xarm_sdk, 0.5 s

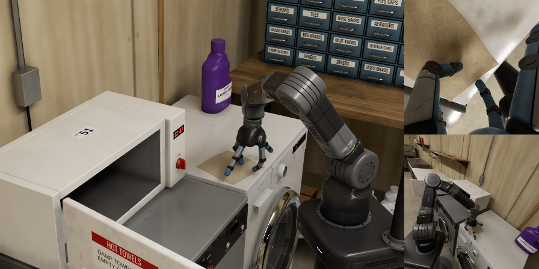R 209 -304 871, 0 0 -100, -50 87 0, 40, tips 0 -34 146, 115 0 129, 0 22 147, -115 0 129. Camera 888 1308 1845, -27 -85 -44, -96 29 2
arm.set_servo_cartesian([208.6, -303.9, 871.4, 180.0, 0.2, -150.3])
arm.set_gripper_position(225)
arm.move_thumb(0.0, -33.7, 146.4)
arm.move_index(114.8, -0.1, 129.1)
arm.move_middle(0.0, 22.0, 146.7)
arm.move_ring(-114.8, -0.1, 129.1)

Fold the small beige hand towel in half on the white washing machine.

arm.set_servo_cartesian([209.1, -304.0, 862.7, 180.1, 0.2, -150.2])
arm.set_gripper_position(45)
arm.move_thumb(0.0, -15.1, 146.1)
arm.move_index(114.2, -0.1, 128.7)
arm.move_middle(0.0, 9.3, 145.2)
arm.move_ring(-114.2, -0.1, 128.7)
